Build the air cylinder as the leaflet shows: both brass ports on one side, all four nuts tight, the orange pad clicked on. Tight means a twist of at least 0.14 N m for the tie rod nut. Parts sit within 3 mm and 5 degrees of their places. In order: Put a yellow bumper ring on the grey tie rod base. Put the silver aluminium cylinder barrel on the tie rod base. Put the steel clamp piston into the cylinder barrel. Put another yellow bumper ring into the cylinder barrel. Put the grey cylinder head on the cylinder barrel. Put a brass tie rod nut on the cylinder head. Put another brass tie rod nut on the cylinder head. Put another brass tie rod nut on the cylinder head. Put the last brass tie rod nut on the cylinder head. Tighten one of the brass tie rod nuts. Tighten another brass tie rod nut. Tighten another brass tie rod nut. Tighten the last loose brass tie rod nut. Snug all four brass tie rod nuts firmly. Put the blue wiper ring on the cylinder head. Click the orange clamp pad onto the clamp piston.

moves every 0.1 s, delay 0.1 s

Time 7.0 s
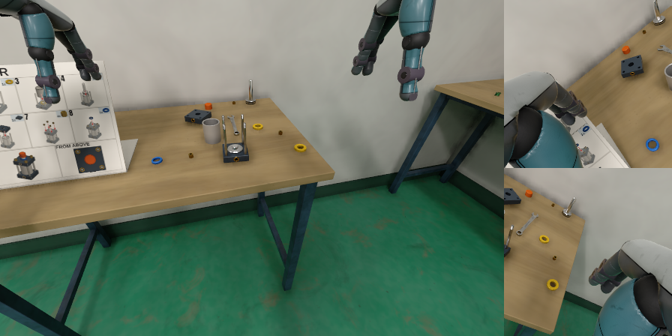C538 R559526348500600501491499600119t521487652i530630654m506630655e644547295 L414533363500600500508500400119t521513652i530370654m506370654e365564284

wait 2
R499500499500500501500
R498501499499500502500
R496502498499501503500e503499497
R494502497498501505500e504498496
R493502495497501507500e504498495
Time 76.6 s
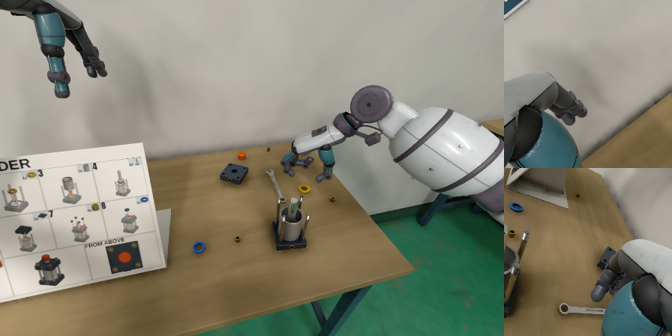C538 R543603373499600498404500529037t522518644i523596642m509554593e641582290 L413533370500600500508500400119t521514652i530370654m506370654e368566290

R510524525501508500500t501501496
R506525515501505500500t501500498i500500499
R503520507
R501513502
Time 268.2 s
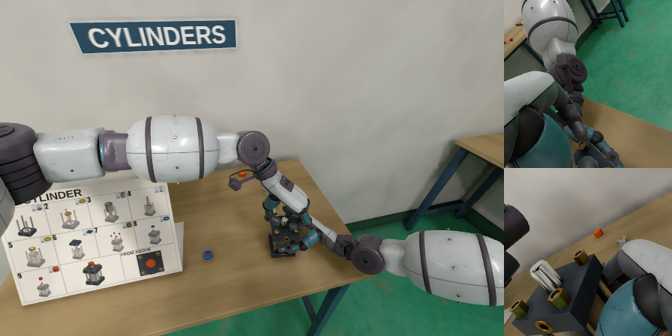C538 R527653354410542493492498600049t525520653i530589654m507591653e659577274 L527626347499600499406500533011t524464633i526420635m509445593e399552322

L504501502501481500500
L504501501501480500500
L504501502501480499500e497481498
L503501502500480499500e499481499
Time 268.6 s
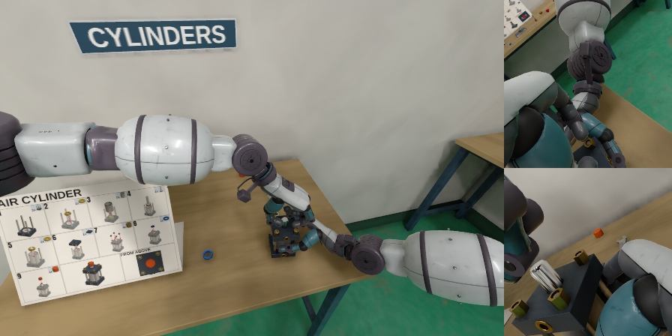C538 R527652353410542493492498600049t525520653i530589654m507591653e659577274 L528626347499600500400499502011t524464633i526420635m509445593e397546321

L503500502500480500500
L504502501500480500500
L505501502501480500500
L504501502501480500500
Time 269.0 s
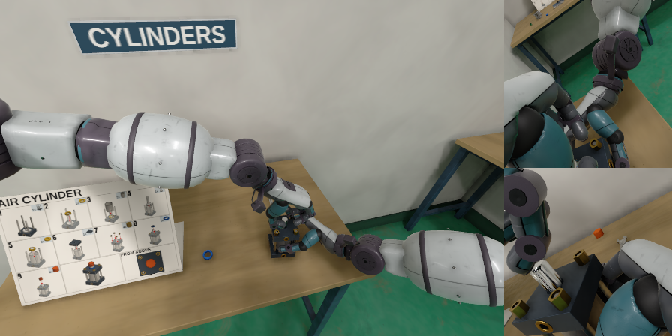C538 R527652354410542493492498600049t525520653i530589654m507591653e659577274 L530626347500600499404500473011t524464633i526420635m509445593e397540321

L504500503501480500500
L504500502500480500500
L504501502500480500500
L504501502500480500500
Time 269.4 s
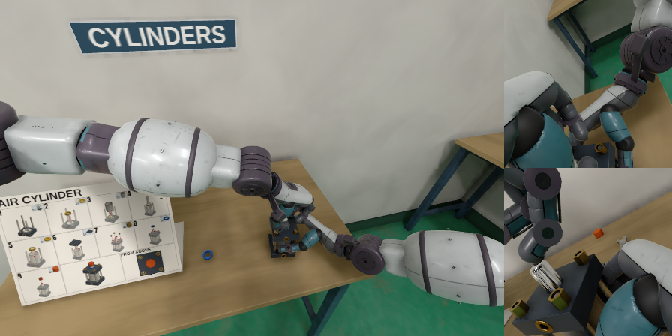C538 R527652354410542493492498600049t525520653i530589654m507591653e659577274 L531626347500600499415500447011t524464633i526420635m509445593e398543321

L504501502501481500500e510510505
L504501502501481501500
L504501502500480501500
L504501502500480500500
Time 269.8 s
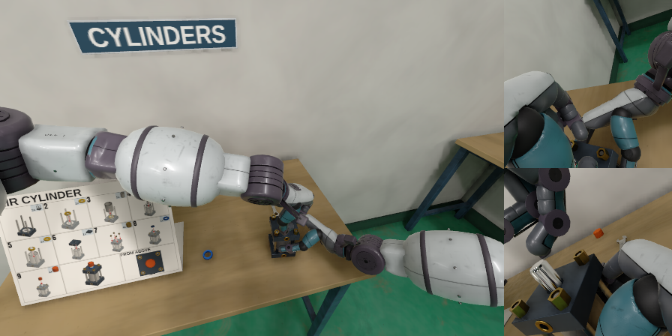C538 R527652353410542493492498600049t525520653i530589654m507591653e659577274 L533626348500600500433500426011t524464633i526420635m509445593e401547323

L504502501500482501500
L503504501500485501500e516505506
L503506501500489501500
L501509502500493501500
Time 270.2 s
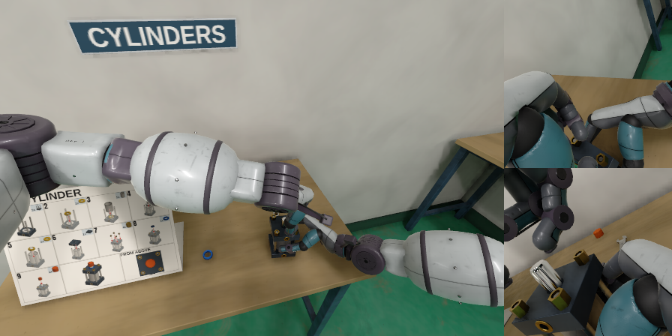C538 R527652353410542493492498600049t525520653i530589654m507591653e659577274 L534626348501600499454500411011t524464633i526420635m509445593e407551325

L500511501
L500508501
hold
hold
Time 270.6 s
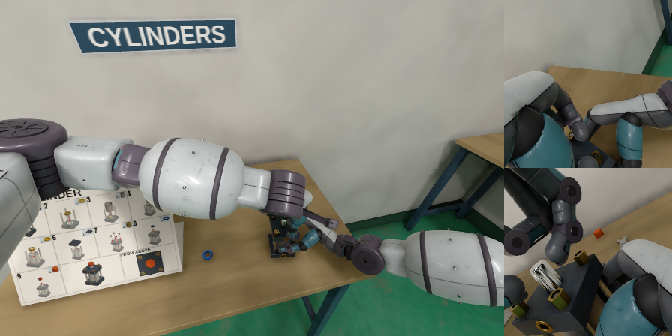C538 R527652353410542493492498600049t525520653i530589654m507591653e659577274 L534629348500600499459500409011t524464633i526420635m509445593e409554326

hold
L500505501
L501509501
L501514501500499500500
L501515501
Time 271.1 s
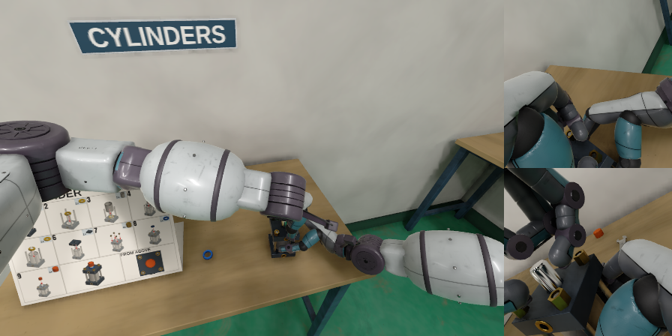C538 R527652354410542493492498600049t525520653i530589654m507591653e659577274 L535631348500600500459500409011t524464633i526420635m509445593e409555326

L500514501500499500500e502507500
L500509501e502503500
L500505501e501501500
hold
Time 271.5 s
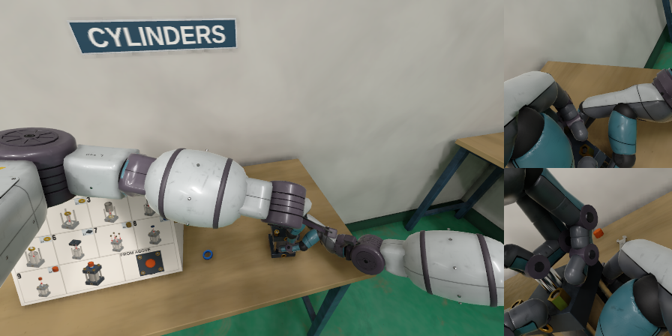C538 R527652353410542493492498600049t525520653i530589654m507591653e659577274 L535636348500600500460500408011t524464633i526420635m509445593e410558326

hold
Li500502500
Lt500496500i500505500
hold
Li501505500
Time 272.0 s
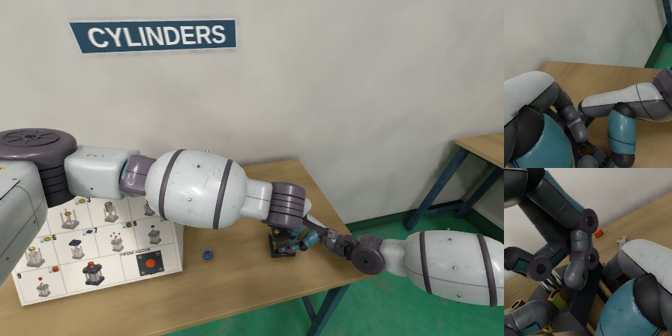C538 R527652354410542493492498600049t525520653i530589654m507591653e659577274 L535636348500600500460500408009t524463633i526422635m509445593e410558326

Lt500497500i501505500
Li501505500
Lt500497500i500505500
Lt500499499i500502499
Lt501494496i501506496m500500497
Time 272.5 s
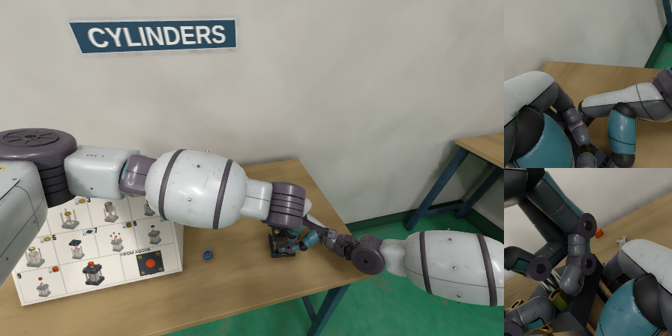C538 R527652354410542493492498600049t525520653i530589654m507591653e659577274 L535636348500600500460500408001t524459634i527429636m509445593e410558326

Lt501488493i502511493m500501496
Lt501487494i502512493
Lt501487494i502513493m500500496
L501500501500501500500m500500496
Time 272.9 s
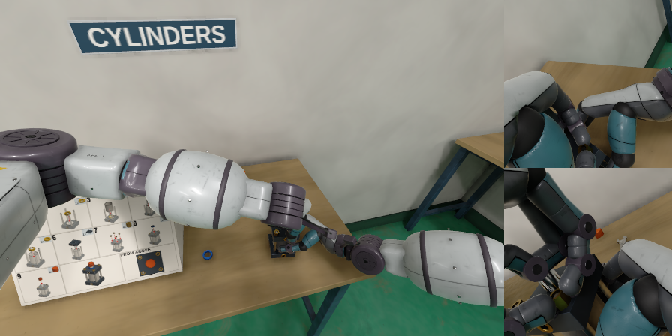C538 R527652353410542493492498600049t525520653i530589654m507591653e659577274 L535636348500600500460500408000t524457632i527429635m509446589e410558326

L501500501500507500500i503514493m500500496
L501500502500514500500m500500496
L501500502500519500500
L501501501499519500500m500500496e489488497
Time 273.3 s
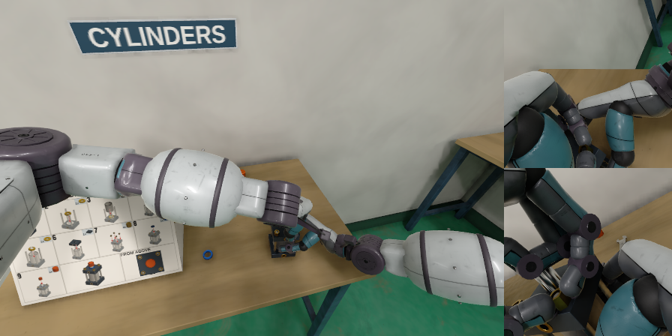C538 R527652354410542493492498600049t524520653i530589654m507591653e659577274 L535636348500600501449500414000t525458633i529430635m509446584e408557325

L501501501499519500500
L501501501499519499500m500499497
L501501501499519499500e494485499
L501501501499519500500
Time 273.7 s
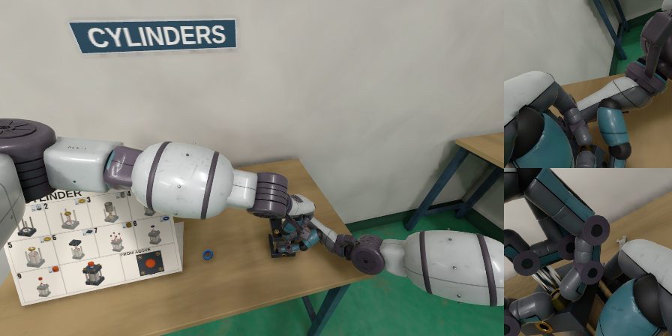C538 R527652354410542493492498600049t524520653i530589654m507591653e659577274 L535636348500600501430500429000t525458633i529430635m509446580e404553324

L502501501499520500500
L501501501499520500500
L501501501499519500500
L501502500499519500500
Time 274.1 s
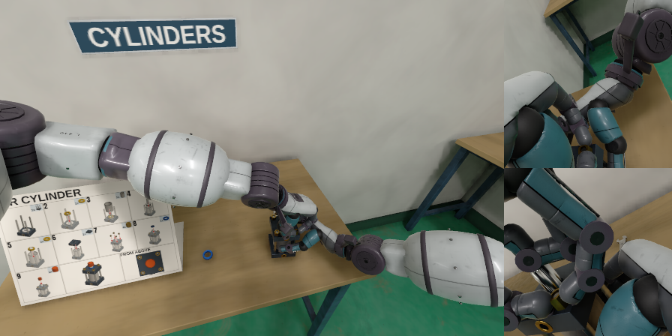C538 R527652353410542493492498600049t525520653i530589654m507591653e659577274 L536636348500600501412500453001t525458633i529429636m509445579e404545324

L501502501499519500500e508479502
L501502501499518500500
L501502501499512500500
L500502501
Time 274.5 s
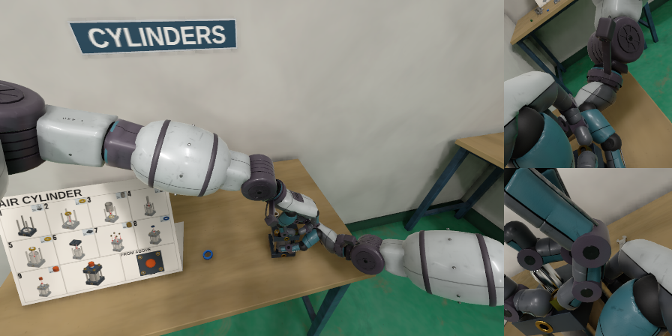C538 R527653354410542493492498600049t524520653i530589654m507591653e659577274 L536636348500600501403500475001t526458633i529429636m509445579e407538325

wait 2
Lt500493497i500507496
Lt500499500i500501500
Lt500501500i500499500
hold
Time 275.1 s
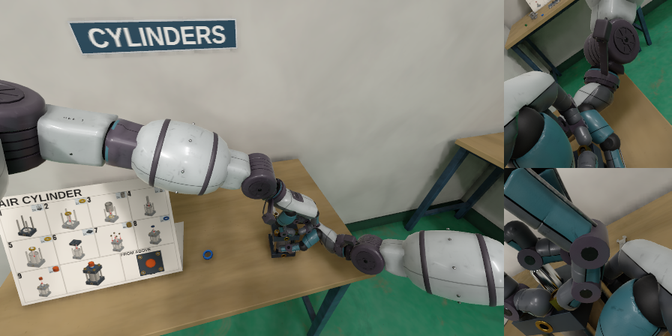C538 R527652354410542493492498600049t524520653i530589654m507591653e659577274 L536636348501600500402501479001t526459633i528429636m509445579e407538325

Lt499501500i500498500
Lt500502500i500498500
Lt500506500i500494500m500500501
Lt499509501i499489500m500501506
Lt498509501i498492500m500502509
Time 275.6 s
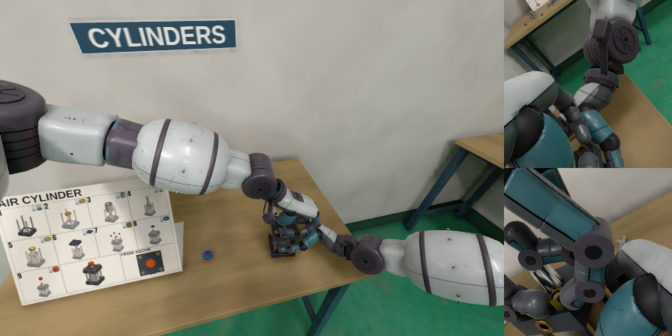C538 R527652354410542493492498600049t524520653i530589654m507591653e659577274 L536636348500600500402500479006t527461632i529425636m509445580e407538325

L499502502t497508501i498497500m500501509
Lt496507501m500500507
Lt495506501m500499504
Lm500499503
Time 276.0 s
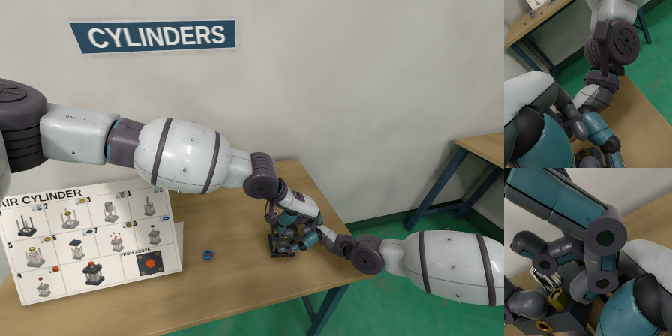C538 R527653354410542493492498600049t525520653i530589655m507591653e659577275 L536636348500600500402500478012t527466632i526419636m509446591e407537326

Lt495505501
Lt494505501
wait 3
Lt494504501
hold
hold
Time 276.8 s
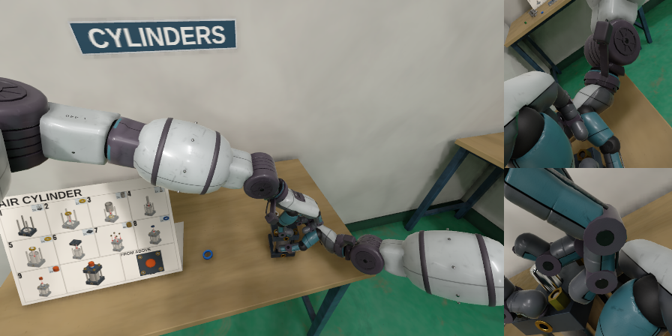C538 R527653354410542493492498600049t525520653i530589655m507591653e659577275 L536636348499600500402499478014t525467633i526419636m509446593e408537326

Lt494504500
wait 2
Lt494503500
hold
Lt494504500
Lt494505500
Lt494506500
hold
Lt494506501
Lt496506501
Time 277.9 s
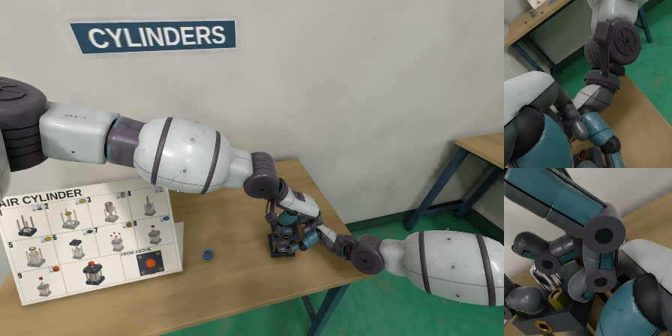C538 R527653354410542493492498600049t525520653i530589655m507591653e659577275 L536635348499600500402499478017t521470632i526419636m509446593e408537326

Lt498505501
Lt499506502
Lt499507502
Lt501504501
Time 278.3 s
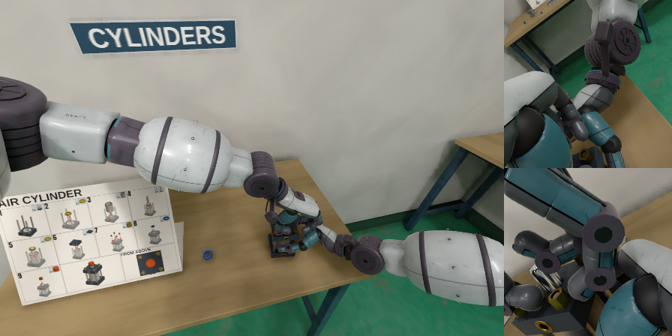C538 R527653354410542493492498600049t525520653i530589655m507591653e659577274 L536635348499600500402499478019t520472632i526419636m509446593e408537326

Lt501503500
Lt502503500
hold
Lt502504501
Lt503504501
hold
Lt503503501
Lt503503501
hold
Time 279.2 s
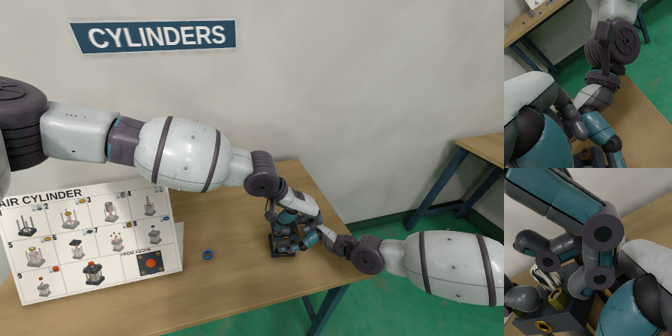C538 R527653354410542493492498600049t525520653i530589655m507591653e659577274 L536635348499600500402499479022t523475632i526419636m509446593e408537326

hold
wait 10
L498498501
L498490501e495493498
L499480502500499499500t500501502e495487497
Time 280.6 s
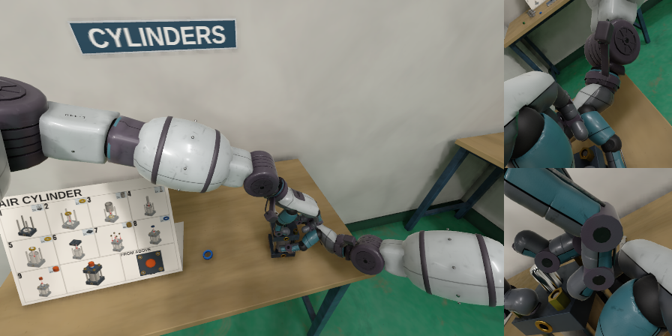C538 R527652354410542493492498600049t525520653i530589655m507591653e659577274 L536635348499600500402499479023t525476632i526419636m509446593e407537325

L500476502500498499500t499492500e495484496
L498483504500494499500t499488500
L495493505500489500500
L493501506500485501500t500493499
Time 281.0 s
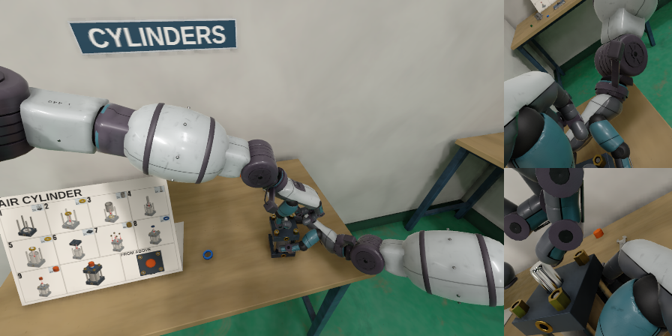C538 R527653354410542493492498600049t524520653i530589655m507591653e659577274 L535626349500600500403500475017t524470633i526419636m509446593e405531324

L492501508500482500500t500497500
L492502508500481500500
L492501508500481500500e492509498
L492500509500481500500e495509499
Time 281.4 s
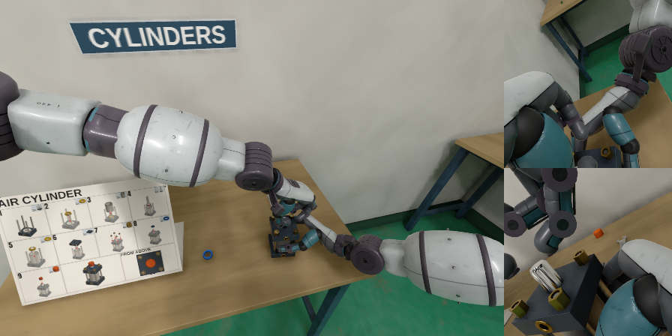C538 R527653354410542493492498600049t524520653i530589655m507591653e659577274 L533626351500600500410500456010t524464633i526419636m509446593e402532323

L491501508501480500500e495510499
L492501508501480500500
L492501508501481500500
L492501508500481501500
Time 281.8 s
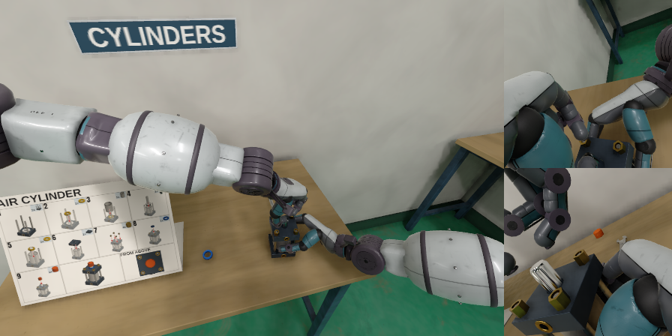C538 R527652353410542493492498600049t524520653i530589655m507591653e659577274 L529626353501600500428500430011t524464633i526419636m509446593e400536322

L492502508500481501500
L492501508500481501500e504505502
L491502508500481501500e505504502
L492501508500481501500e506503503
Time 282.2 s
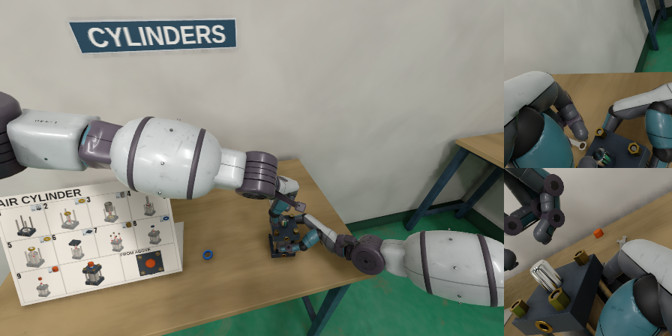C538 R527652353410542493492498600049t524520653i530589655m507591653e659577274 L525626356501600499450500413011t524464633i526419636m509446593e400540322

L492502508500481501500e508504504
L493502507500482501500e508504504
L493502507501483501500e508503504
L494504506500486501500
